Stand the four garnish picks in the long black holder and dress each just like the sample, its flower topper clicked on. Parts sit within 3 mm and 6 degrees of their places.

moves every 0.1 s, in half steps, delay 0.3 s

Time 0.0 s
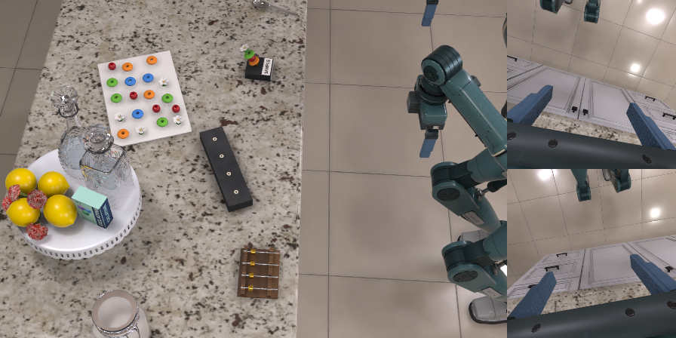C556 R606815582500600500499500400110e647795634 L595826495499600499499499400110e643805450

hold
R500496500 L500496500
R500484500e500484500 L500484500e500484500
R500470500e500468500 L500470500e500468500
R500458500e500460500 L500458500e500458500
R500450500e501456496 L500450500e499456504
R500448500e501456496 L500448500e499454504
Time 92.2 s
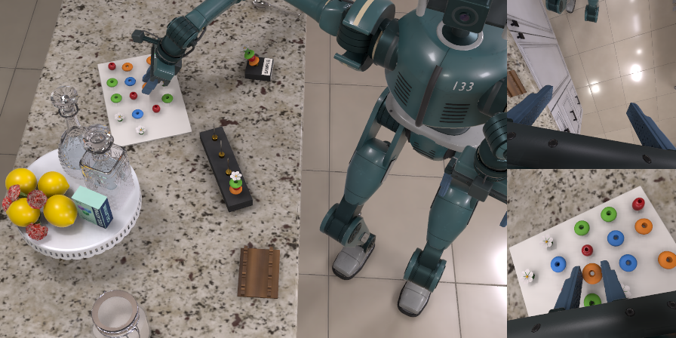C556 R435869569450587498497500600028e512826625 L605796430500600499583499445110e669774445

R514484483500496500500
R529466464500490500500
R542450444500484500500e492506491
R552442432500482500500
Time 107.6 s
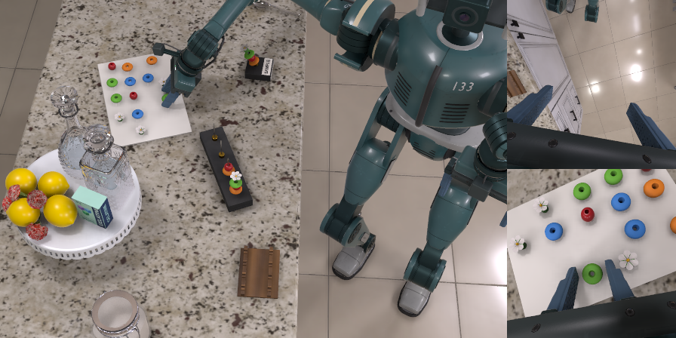C556 R447877566450587497494500600040e516827629 L605796430500600499583499445110e669774445

hold
hold
R500498500
R500480500
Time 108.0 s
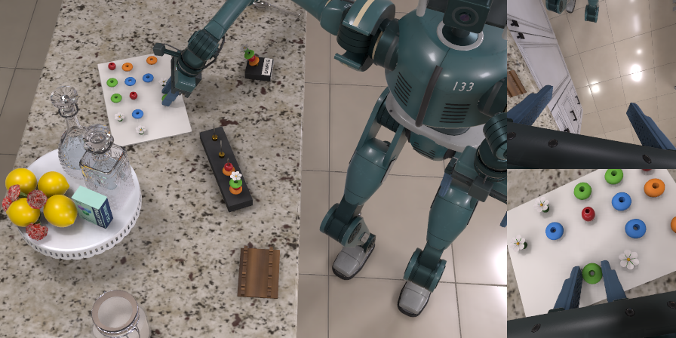C556 R447877566450587497494500600029e516827629 L605796430500600499583499445110e669774445

R498462499500500500490
R498460499
R498468499
R500482500
R500494500
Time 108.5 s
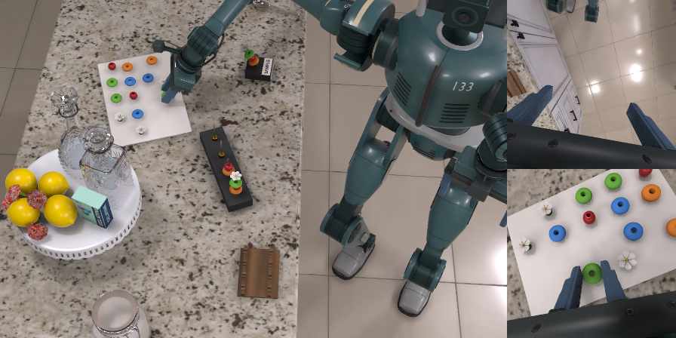C556 R447873566450587497494500600028e516827629 L605796430500600499583499445110e669774445

hold
hold
hold
hold
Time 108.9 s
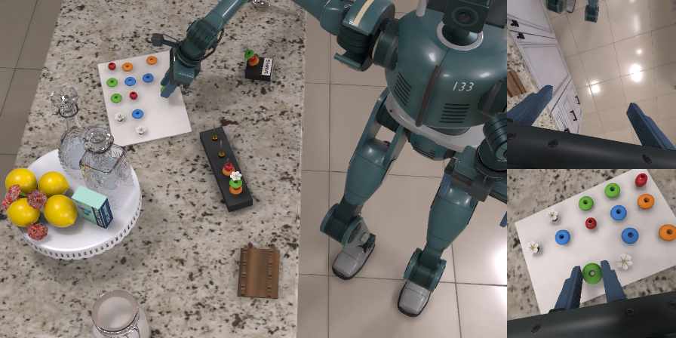C556 R447869566450587497494500600028e516827629 L605796430500600499583499445110e669774445

R510486485500496500500
R523470468500490500500
R534454451500486500500
R540444437500482500500e478502480
R546444427500480500500
R551452423500478500500
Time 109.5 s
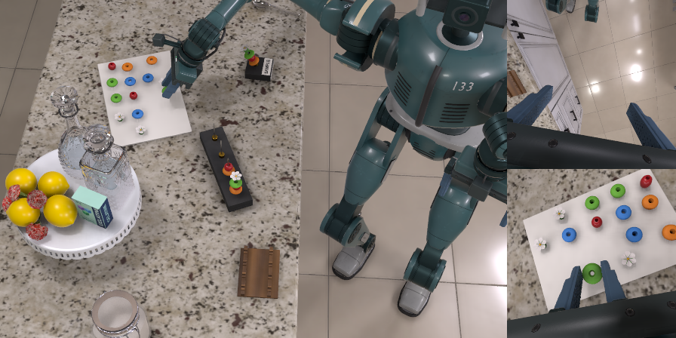C556 R449866563450587495491500600028e515826628 L605796430500600499583499445110e669774445

R555464419500476500500
R556474414500476500500
R556484411500476500500
R556492411498474499500
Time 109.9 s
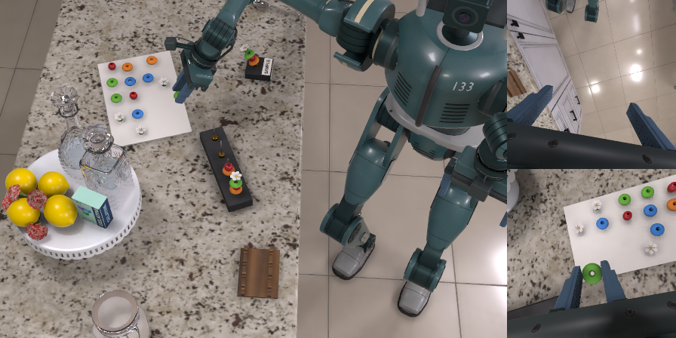C556 R458854548451586488476500597028e509825622 L605796430500600499583499445110e669774445

R556496414498474499500
R555498416500474500500
R555498416500476500500
R555498416498476499500
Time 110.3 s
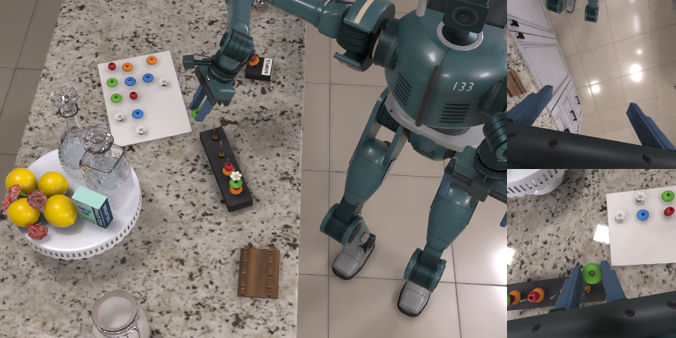C556 R470850529454586479459500591028e501821612 L605796430500600499583499445110e669774445

R546502429498480499500e481478441
R534506448500484500500
R519512469500490500500
R507520488
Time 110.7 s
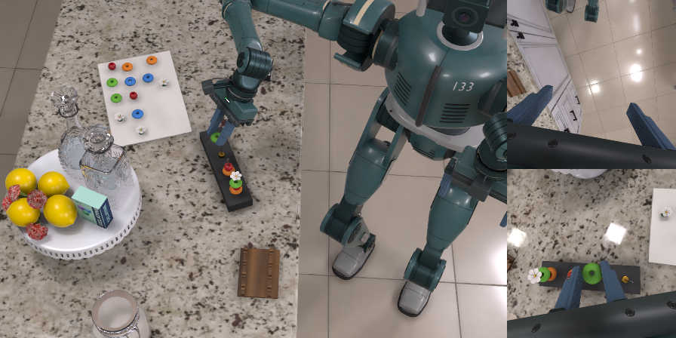C556 R482850510459586471443500582028e495817598 L605796430500600499583499445110e669774445

R503514497
hold
hold
hold
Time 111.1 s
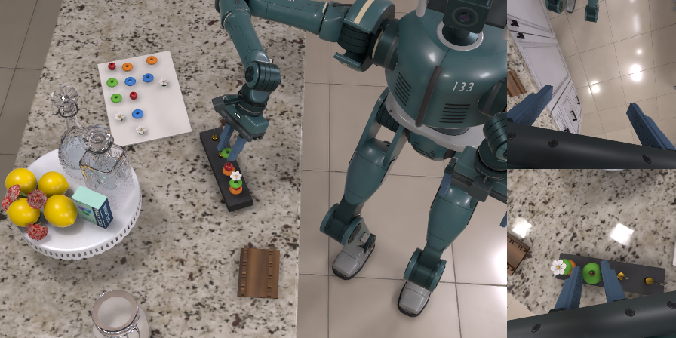C556 R487852502461587468437500577028e493815592 L605796430500600499583499445110e669774445

R498504499
R497510497
R498520499
R500526500
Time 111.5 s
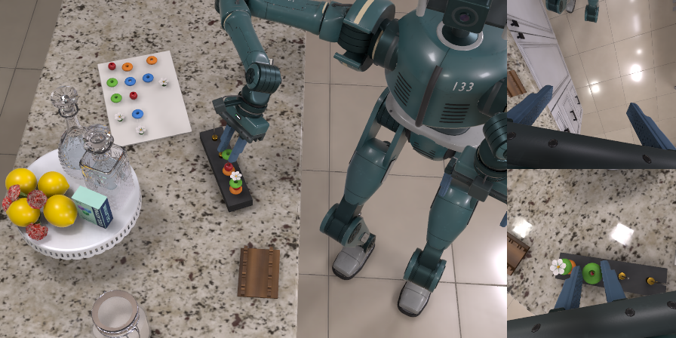C556 R487853502461587468437500577028e493815592 L605796430500600499583499445110e669774445

R500530500
R500532500
R500524500
R500514500
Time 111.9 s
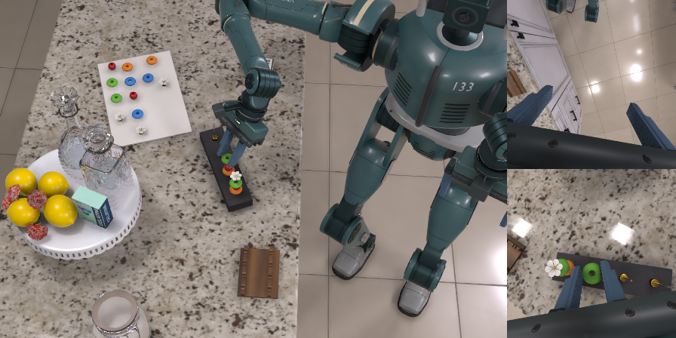C556 R487857502461587468437500577028e492816592 L605796430500600499583499445110e669774445

hold
R500502500500500500515
R500502500500500500509
hold
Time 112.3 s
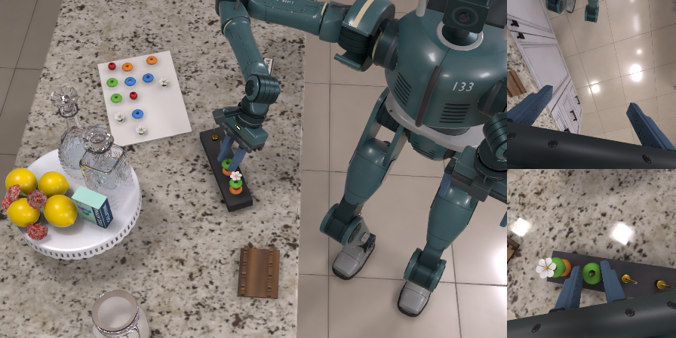C556 R487862502461587468437500577028e492817592 L605796430500600499583499445110e669774445

hold
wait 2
R502478501
R499456507
R481448521504504495500
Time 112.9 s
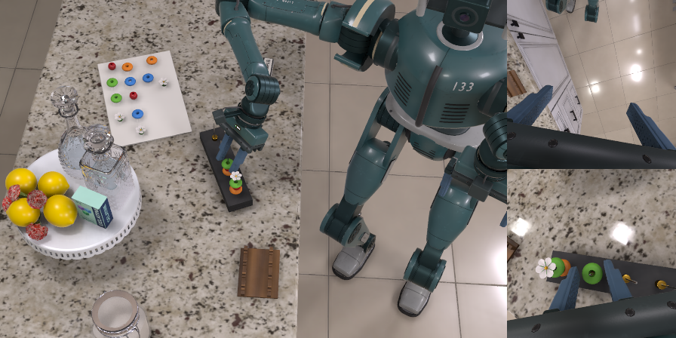C556 R487862502461587468437500577037e492817592 L605796430500600499583499445110e669774445

R457454535509510489503
R434472544510516485500
R423494551511518483495
R419504553512518482500
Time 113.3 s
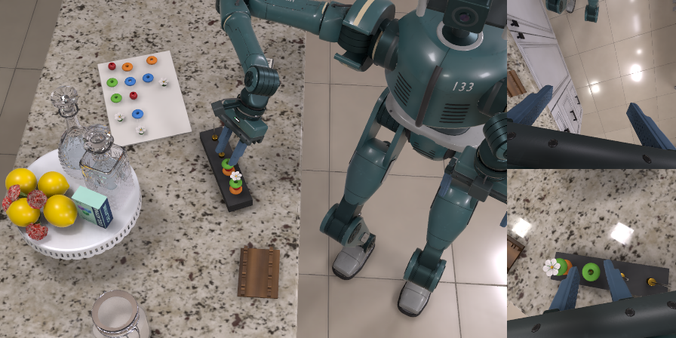C556 R486855504462587470437500578037e493816593 L605796430500600499583499445110e669774445

R418508555512518482500
R418514555512520482500
R418520555512520482500
R419526550509518482500e497492488
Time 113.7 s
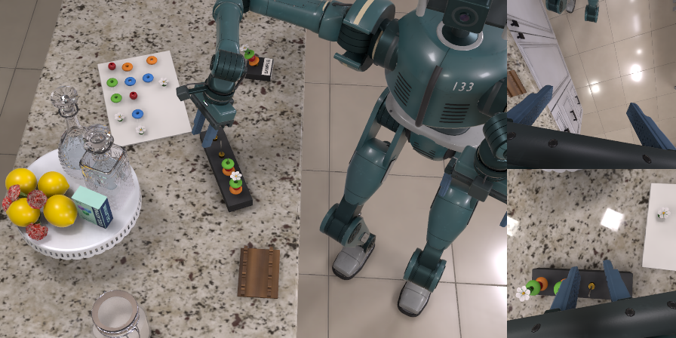C556 R470852514471594481447501585035e494816597 L605796430500600499583499445110e669774445

R421532547509516482500
R424540547508516483500
R431548545507516485500
R440546539506514487500
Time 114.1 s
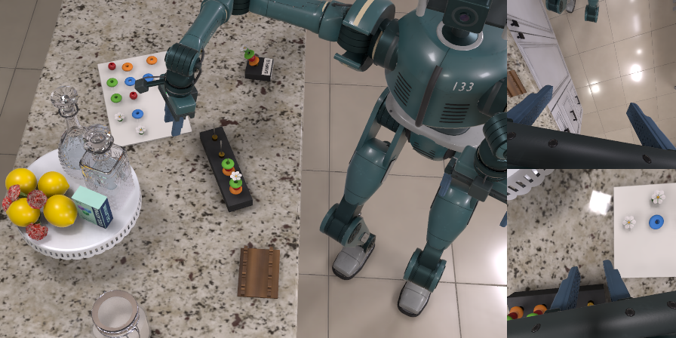C556 R452856526483598492460501592035e494816597 L605796430500600499583499445110e669774445

R452538531504512488500
R465530521503508493500
R477520512501504496500
R489510504
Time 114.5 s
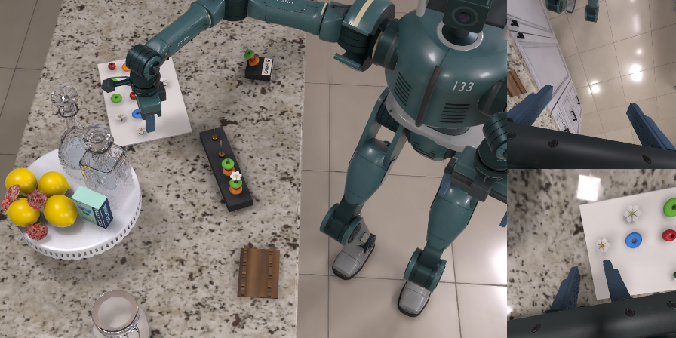C556 R437865536495600498471500596035e492817591 L605796430500600499583499445110e670774445

R497502500
hold
hold
R500514500
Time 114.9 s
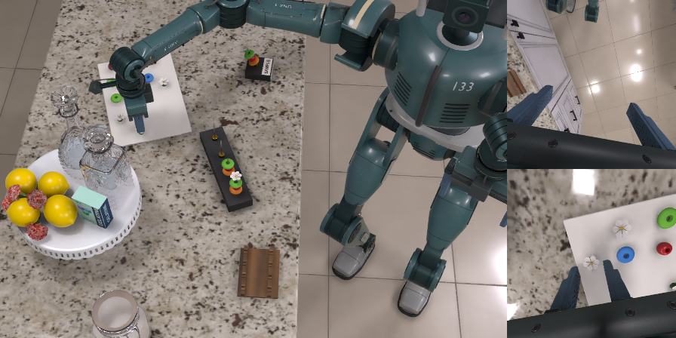C556 R432870539500600499474501597035e491817586 L605796430500600499583499445110e670774445

R500528500
R500536500
R501534498
R501526498
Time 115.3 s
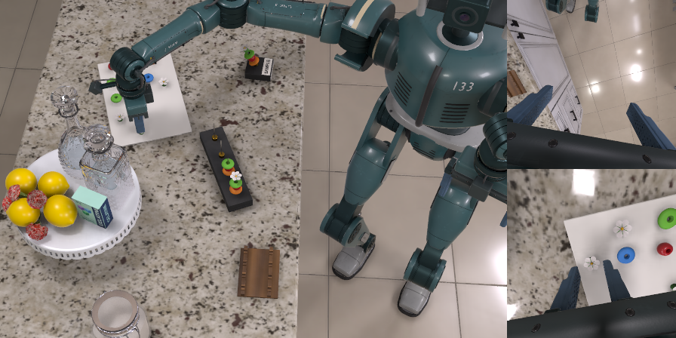C556 R432871539500600499474500597035e491818586 L605796430500600499583499445110e669774445

R500516500
hold
R500502500
R500500500500500500478
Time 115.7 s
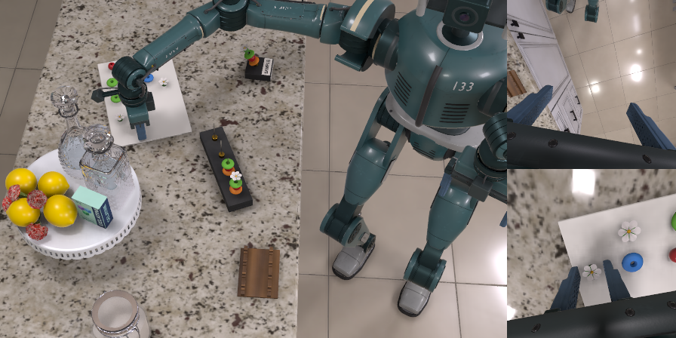C556 R432878539500600500474500597035e491819586 L605796430500600499583499445110e669774445

hold
hold
hold
R500498500
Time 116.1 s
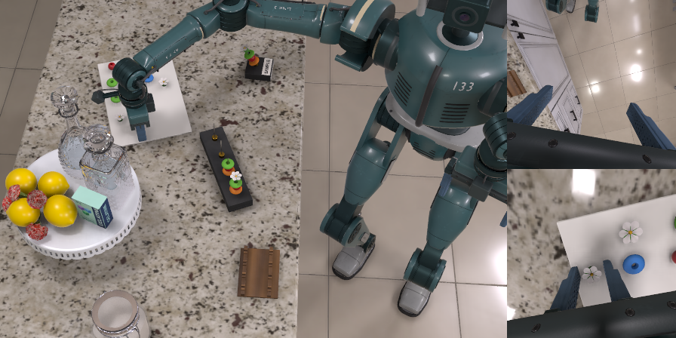C556 R432878539500600500474500597034e491820586 L605796430500600499583499445110e669774445

R500480500
R500460500
R500458500
R502470501
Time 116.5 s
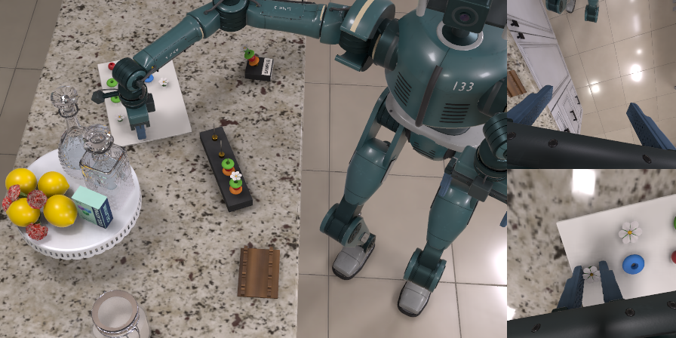C556 R432878539500600500474500597024e491820586 L605796430500600499583499445110e669774445

R500486500
R500496500
hold
hold
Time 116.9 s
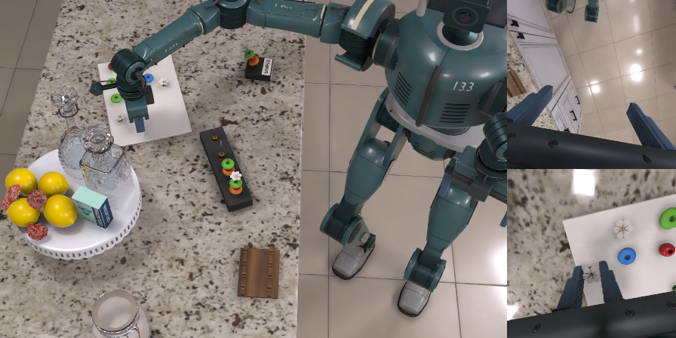C556 R432871539500600499474501597024e491818586 L605796430500600499583499445110e669774445

R516482490500498500500
R533462478500494500500
R550444466500488500500
R562436460501486498500
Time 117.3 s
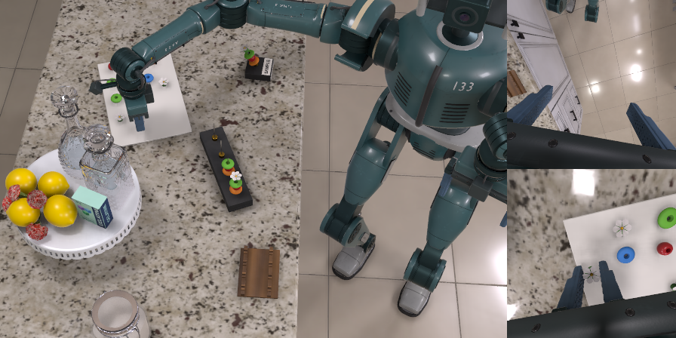C556 R433870539500600500474500597024e491818586 L605796430500600499583499445110e669774445

R573436456501484498500
R582446453500482500500e502482501
R588460448500480500500
R592474443500480497500
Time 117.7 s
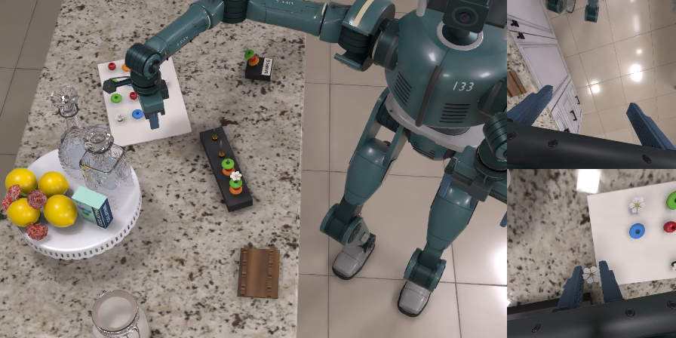C556 R444858531499600500466500594024e492815588 L605796430500600499583499445110e669774445

R593488439500478497500
R594496440501478498500
R593498441500480500500
R587500442498480499500e496488463
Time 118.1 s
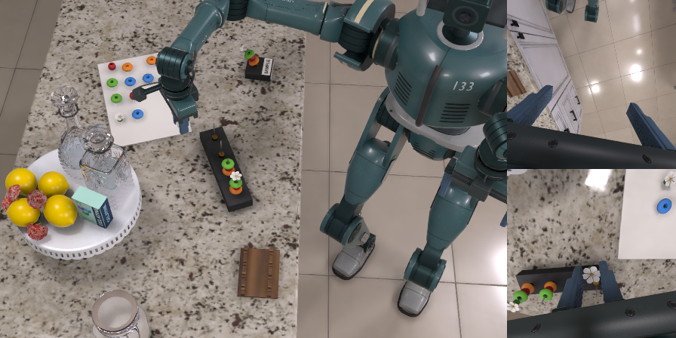C556 R463850519499600500453500588024e492813587 L605796430500600499583499445110e670774445

R573506451500484497500e498486465
R557512464501488498500
R533518481
R512524492498498499500
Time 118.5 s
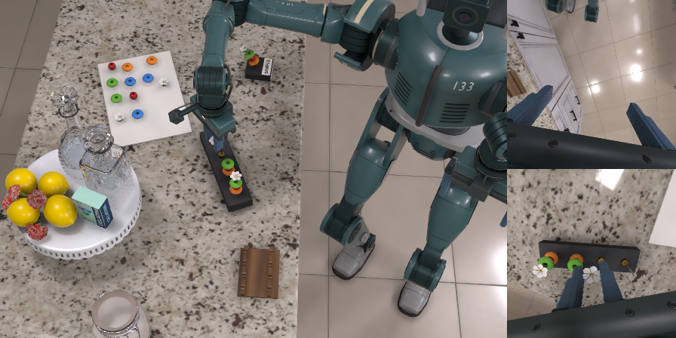C556 R482850507499600500440500580024e491811581 L605796430500600499583499445110e670774445

R501518498
hold
hold
hold
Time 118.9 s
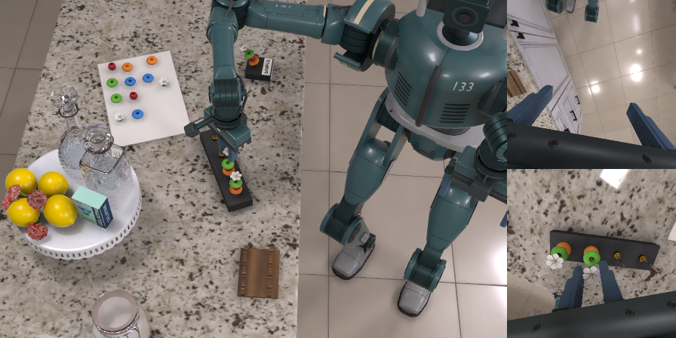C556 R488854503500600500437500577024e490811577 L605796430500600499583499445110e669774445

R497506497
R498512496
R498516496
R500518497
R498518499
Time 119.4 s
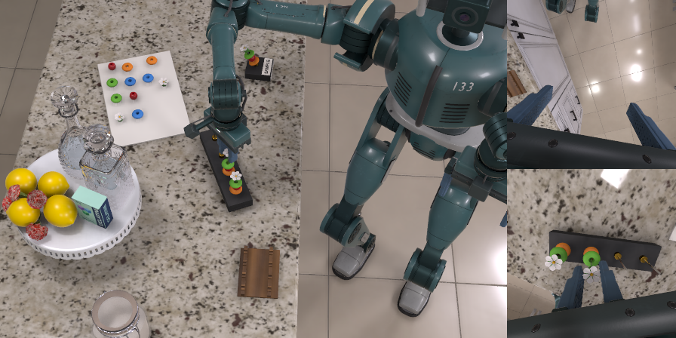C556 R488854503500600500437500577024e490811577 L605796430500600499583499445110e669774445

R500514500
R500512500
R499514502
R499514502
